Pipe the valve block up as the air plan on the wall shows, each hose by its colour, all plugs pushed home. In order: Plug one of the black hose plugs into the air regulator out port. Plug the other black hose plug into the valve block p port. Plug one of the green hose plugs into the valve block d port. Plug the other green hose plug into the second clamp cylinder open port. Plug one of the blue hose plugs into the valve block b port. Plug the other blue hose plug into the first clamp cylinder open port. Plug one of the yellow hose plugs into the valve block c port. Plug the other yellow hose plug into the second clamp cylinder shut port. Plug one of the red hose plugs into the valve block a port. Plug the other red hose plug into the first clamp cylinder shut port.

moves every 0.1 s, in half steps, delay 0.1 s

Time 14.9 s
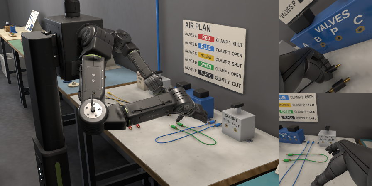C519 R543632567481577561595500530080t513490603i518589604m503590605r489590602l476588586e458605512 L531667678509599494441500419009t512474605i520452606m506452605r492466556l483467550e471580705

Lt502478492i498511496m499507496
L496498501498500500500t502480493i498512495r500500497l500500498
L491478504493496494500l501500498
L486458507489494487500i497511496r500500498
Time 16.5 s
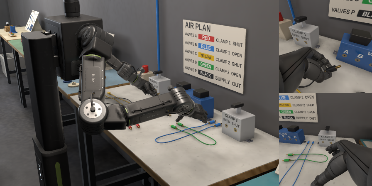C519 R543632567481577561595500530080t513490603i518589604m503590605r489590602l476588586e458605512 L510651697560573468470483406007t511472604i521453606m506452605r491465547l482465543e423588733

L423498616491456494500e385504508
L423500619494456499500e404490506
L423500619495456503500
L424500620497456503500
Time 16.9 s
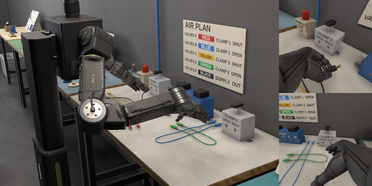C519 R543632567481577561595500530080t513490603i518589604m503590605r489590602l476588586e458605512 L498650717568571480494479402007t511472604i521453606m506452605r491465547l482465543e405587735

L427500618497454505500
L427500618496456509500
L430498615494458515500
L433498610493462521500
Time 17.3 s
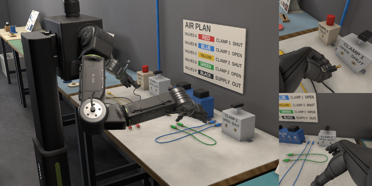C519 R543632567481577561595500530080t513490603i518589604m503590605r489590602l476588586e458605512 L486651738568574496519477405007t511472604i521453606m506452605r491465547l482465543e397581736

L441498601491468529500
L447500592488474534500
L456502584483478537500e510476509
L461506577480482541500
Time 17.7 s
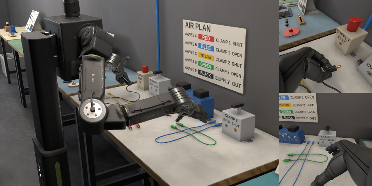C519 R543632567481577561595500530080t513490603i518589604m503590605r489590602l476588586e458605512 L477651754554584501539476411007t511472604i521453606m506452605r491465547l482465543e395576737

L469510569478486542500
L475516562476490542500
L485522556475490537500
L496526551476492533500
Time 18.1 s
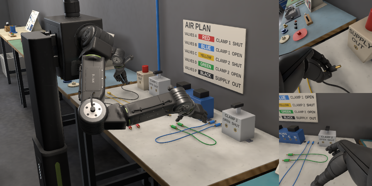C519 R543632567481577561595500530080t513490603i518589604m503590605r489590602l476588586e458605512 L472654765533594492551475418007t511472604i521453606m506452605r491465547l482465543e401576738

L509524541481494526500e566518499
L517518533488496518500
L514508520
L508502510
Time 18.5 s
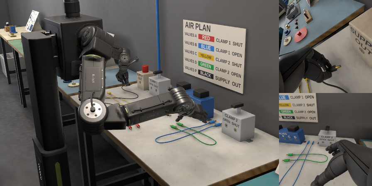C519 R543632567481577561595500530080t513490603i518589604m503590605r489590602l476588586e458605512 L473658771521596483557474422007t511472604i521453606m506452605r491465547l482465543e411579738

L501500502500500502500
hold
hold
hold
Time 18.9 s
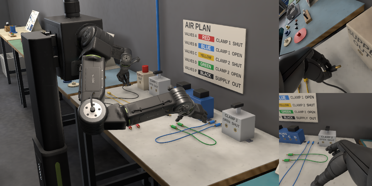C519 R543632567481577561595500530080t513490603i518589604m503590605r489590602l476588586e458605512 L474658772521596483557474422007t511472604i521453606m506452605r491465547l482465543e412579738

L518498510500490502500
L534498520499480504500
L544496525499478504500e576504491
L542496522499482504500e574498491
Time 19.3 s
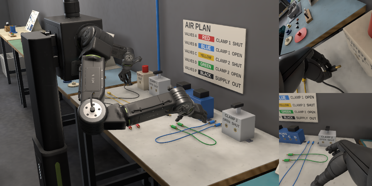C519 R543632567481577561595500530080t513490603i518589604m503590605r489590602l476588586e458605512 L478658774520597484563474427007t511472604i521453606m506452605r491465547l482465543e419581737

L537496519e562494490
L531496516e552496490
L525496514
L520496511
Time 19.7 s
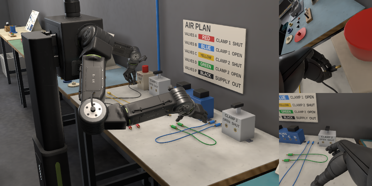C519 R543632567481577561595500530080t513490603i518589604m503590605r489590602l476588586e458605512 L484658777520597484567475430007t511472604i521453606m506452605r491465547l482465543e429580735

L519498508
L517498508
L519498507
L519498507
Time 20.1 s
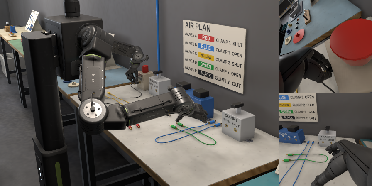C519 R543632567481577561595500530080t513490603i518589604m503590605r489590602l476588586e458605512 L487658779520597484567475430006t510471604i521453606m506452605r491465547l482465543e433581734

hold
L512498503
hold
hold
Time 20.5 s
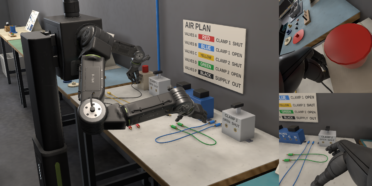C519 R543632567481577561595500530080t513490603i518589604m503590605r489590602l476588586e458605512 L488658780520597484567475430006t510471604i521453606m506451605r491465547l482465543e435581733

hold
L513498499
L517498498
L523498499
L524496502
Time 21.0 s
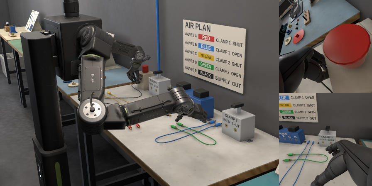C519 R542632567481577561595500530080t513490603i518589604m503590605r489590602l476588586e458605512 L488658779519597485567475430006t510470604i521452606m506451605r491465547l482465543e437581732

hold
hold
hold
L515498499
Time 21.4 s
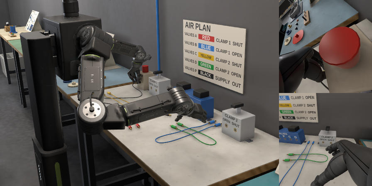C519 R542632567481577561595500530080t513490603i518589604m503590605r489590602l476588586e458605512 L489658780519597485568476430006t509470604i521451606m506450605r491465547l482465543e438582731

hold
hold
hold
L511498498
L506498499
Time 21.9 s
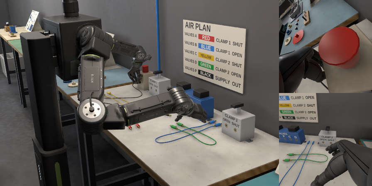C519 R542632567481577561595500530080t513490603i518589604m503590605r489590602l476588586e458605512 L489658780519597485568476430006t509469604i521451606m506449605r491465547l482465543e438582731

L502500499
L499500498
L495500497
L493500496
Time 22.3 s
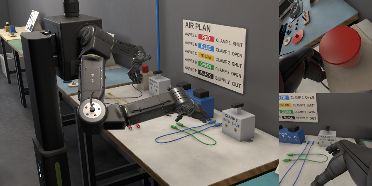C519 R543632567481577561595500530080t513490603i518589604m503590605r489590602l476588586e458605512 L489658780520597485567475430006t510470604i521451606m506450605r491465547l482465543e437581732

hold
hold
hold
hold
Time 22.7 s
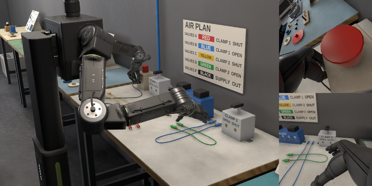C519 R543632567481577561595500530080t513490603i518589604m503590605r489590602l476588586e458605512 L489658780520597485567475430006t511470604i521451606m506451605r491465547l482465543e435581733

Lt501491497i498506498m499505498
Lt499500500i499500500m499500500
Lt500501500i500499500m500499500
Lt500501500i500498500m500498500
Lt500501500i500498500m501498500
Lt500502500i500497500m500497500
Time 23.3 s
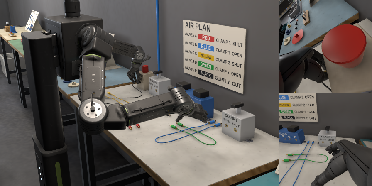C519 R543632567481577561595500530080t513490603i518589604m503590605r489590602l476588586e458605512 L488658779520597485567475430011t511473605i521449606m506449605r491465547l482465543e435581733

Lt501508500i500491499m500493500r500500502l500500502
Lt501507500i499493499m499495500r500501503l500501503
L498498500t501504500i499496499r500501506l500502505
Lt501500500
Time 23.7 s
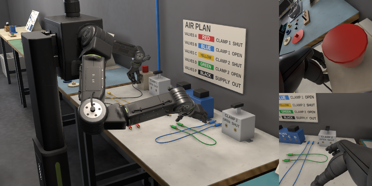C519 R543632567481577561595500530080t513490603i518589604m503590605r489590602l476588586e458605512 L488658779520597485567475430024t512479605i521442606m506443605r491466549l481466545e435581733

L488486497500502498500l500500502
L473464494501504494500r500500502l501500501
L459450482503510486500l501500501e407452538
L449450465505516479500r500500502e380444538
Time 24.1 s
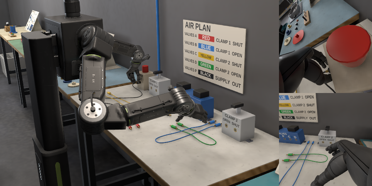C519 R543632567480577561595500530080t513490603i518589604m503590605r489590602l476588586e458605512 L486655779521597485565474429024t512479605i520442605m506443605r491466554l482467548e427578736

L455460440504522472500l500500501
L471474413503528468500l500500501
L498484395500532467500
L522492382499536469500
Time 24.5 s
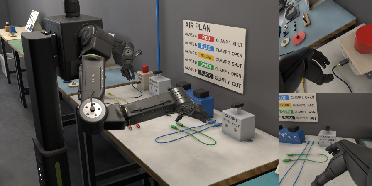C519 R542632567481577561595500530080t513490603i518589604m503590605r489590602l476588586e458605512 L481649769534593485551468420024t512479605i520442605m506443605r491466555l482467550e408571740

L538496375498540473500
L549498372499542479500
L555498371499544485500
L557498370500546490500
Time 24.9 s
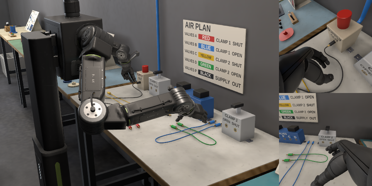C519 R543632567481577561595500530080t513490603i518589604m503590605r489590602l476588586e458605512 L487648749543587476527463411024t512479605i520442605m506443605r491466555l482467550e406572740

L559498370501546494500
L559498370503546497500e555522494
L561498373503546497500e563522492
L561498373503546497500e571524488
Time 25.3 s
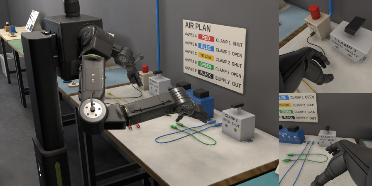C519 R543632567481577561595500530080t513490603i518589604m503590605r489590602l476588586e458605512 L497648727538587467502464407024t512479605i520442605m506443605r491466555l482467550e414576739

L561500373505546497500e577520485
L561500373509546498500e587520479
L558502376512544501500e597516473
L555504379518542504500
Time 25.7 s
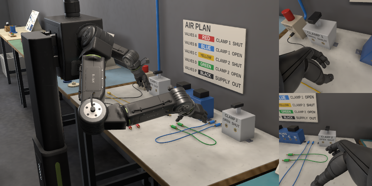C519 R543632567481577561595500530080t513490603i518589604m503590605r489590602l476588586e458605512 L508648706529588461477467408024t512479605i520442605m506443605r491466555l482467550e428580735

L553506387523540507500
L548512394529536509500e613510447
L544518401533534508500e621492438
L540524409537530507500e626478427
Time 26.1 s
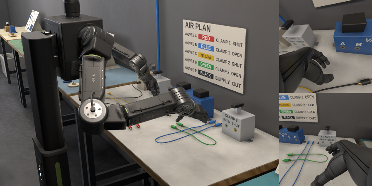C519 R543632567481577561595500530080t513490603i518589604m503590605r489590602l476588586e458605512 L516650687517593468458478412024t513479605i520442605m506443605r491466555l482467550e447582727

L536532416539528507500e625474414
L535536422540528505500e617474404
L527532439534522504500e592480413
L515518462522514501500e557486442
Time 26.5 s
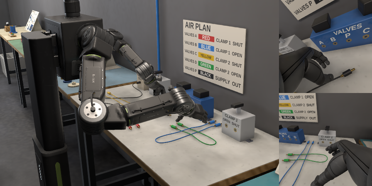C519 R543632566481577561595500530080t513490603i518589604m503590605r489590602l476588586e458605512 L522656674509599488444495418024t513479605i520442605m506443605r491466555l482467550e466578712

hold
hold
L498500501
hold
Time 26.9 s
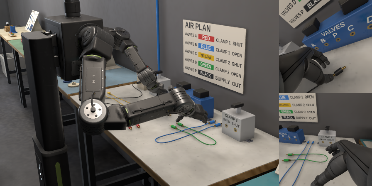C519 R543632567481577561595500530080t513490603i518589604m503590605r489590602l476588586e458605512 L524658671509599494440501420024t513479605i520442605m506443605r491466555l482467550e469577709

hold
hold
hold
L500520498498498500500
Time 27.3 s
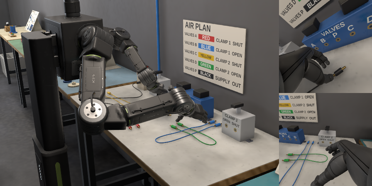C519 R543632566481577561595500530080t513490603i518589604m503590605r489590602l476588586e458605512 L524658670509599494440501420024t513479605i520442605m506443605r491466555l482467550e469577709

L505538495
L505548495498496501500
L503542495
L500534498
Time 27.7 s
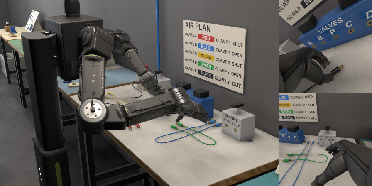C519 R543632567481577561595500530080t513490603i518589604m503590605r489590602l476588586e458605512 L525664670508599493441499419024t513479605i520442605m506443605r491466555l482467550e470582706

L498524500500500498500
hold
hold
hold
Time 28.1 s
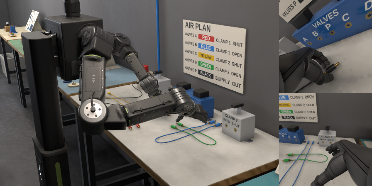C519 R543632566481577561595500530080t513490603i518589604m503590605r489590602l476588586e458605512 L525667670508599494442500419024t513479605i520442605m506443605r491466555l482467550e469584705

Lt500497500i500503500m500502500
Lt500494500i500505500m500505500
Li500505500
Lt500495500i500505500m500504500
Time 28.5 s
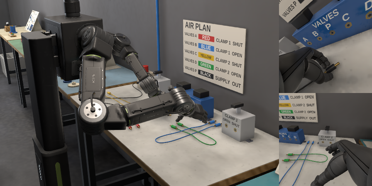C519 R543632567481577561595500530080t513490603i518589604m503590605r489590602l476588586e458605512 L525668670509599494442500419015t513474605i520446605m506446605r491466555l482467550e469584705

Lt500495500i500505500m500504501
Lt500495500i500505500m500504501
Lt500500499i499500500m500504501
Lm500506500
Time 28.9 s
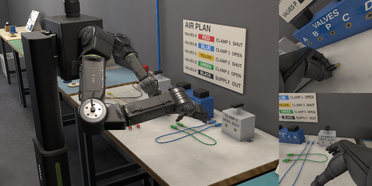C519 R543632567481577561595500530080t513490603i518589604m503590605r489590602l476588586e458605512 L525667670509599494442500419010t512472605i521449606m506450606r491466555l482467550e469584705

Lt501493498i499505499m499502499
Lt501485496i499508498m499504498r500500498l500500499
Lt502479493i499510496m499506496l501500498
Lt502480493i498511496m500507496r500500497
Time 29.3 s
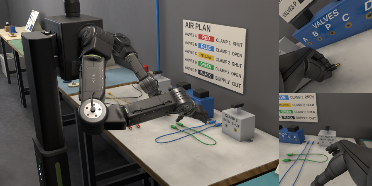C519 R543632566481577561595500530080t513490603i518589604m503590605r489590602l476588586e458605512 L525667670509599494442500419007t512470604i520450606m505451605r491466554l482467549e469584705

L498500501m500508496l501500498
L498486501492496500500r500500498l501500498e500486508
L497472503483492502500r500500498l500500498
L499466504473486502500
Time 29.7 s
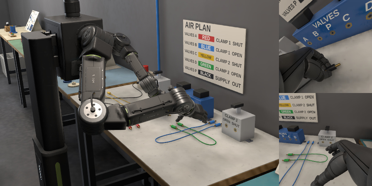C519 R543632566481577561595500530080t513490603i518589604m503590605r489590602l476588586e458605512 L525666669508599490443497418007t512470604i520450606m506451605r492466551l483467546e469582706

L499470506467482502500r500500498l500500498
L499476504461480501500
L497480503459476501500r500499498l500499498
L497482503459474499500
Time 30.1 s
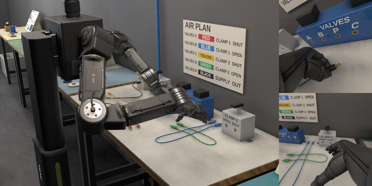C519 R543632567481577561595500530080t513490603i518589604m503590605r489590602l476588586e458605512 L525662669510595471453479414007t512470604i520450606m506451605r492466549l482467544e465581712

L497482503461472499500
L497482503464470498500r500499498l500499499e473502527
L498480501466466498500
L496478499469464501500
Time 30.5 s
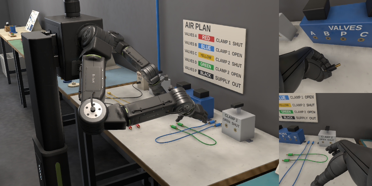C519 R543632567481577561595500530080t513490603i518589604m503590605r489590602l476588586e458605512 L526658669517587454468460414007t512470604i520450606m506451605r492465547l482465543e460582717

L496476499472460504500
L495474495476460507500
L496474493478458507500
L496474489480456508500e500500500
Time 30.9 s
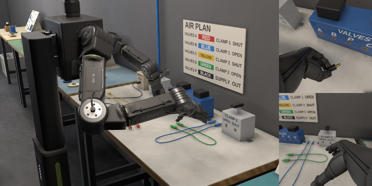C519 R543632567481577561595500530080t513490603i518589604m503590605r489590602l476588586e458605512 L525654668526580446489447416007t512470604i520450606m506451605r492465547l482465543e458583719

L495478486480456508500
L494484480480456508500
L493492478480458508500
L495504478477458509500
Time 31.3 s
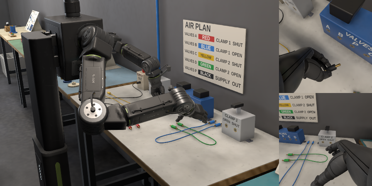C519 R543632566481577561595500530080t513490603i518589604m503590605r489590602l476588586e458605512 L525651665537575445512438423007t512470604i520450606m506451605r492465547l482465543e458584718

L496514481475460511500
L501522488473466512500
L504528493468472513500
L510528500465478510500
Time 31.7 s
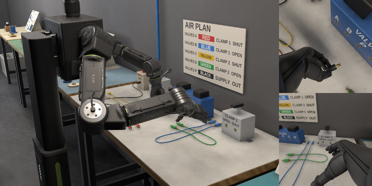C519 R543632566481577561595500530080t513490603i518589604m503590605r489590602l476588586e458605512 L526654662544569443532428438007t512470604i520450606m506451605r492465547l482465543e457589716

L513526505464484506500
L518520512470488503500e493516496
L521514515479492501500e499508496
L516508512488496499500
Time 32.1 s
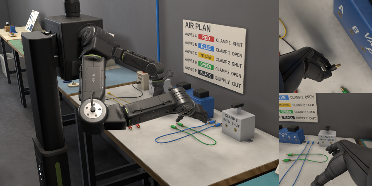C519 R543632567481577561595500530080t513490603i518589604m503590605r489590602l476588586e458605512 L529658663546560435539420454007t512470604i520450606m506451605r492465547l482465543e455592716

hold
L501500502
hold
hold
L516498510500494500500
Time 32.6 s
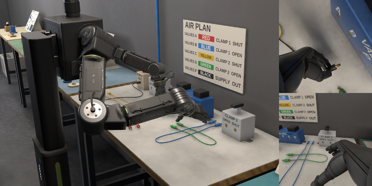C519 R543632566481577561595500530080t513490603i518589604m503590605r489590602l476588586e458605512 L530659664547558433539419456007t512470604i520450606m506451605r492465547l482465543e455592715

L532498520501490502500
L544498525501488502500
L542498524
L536498521500494500500t504481492r500499500
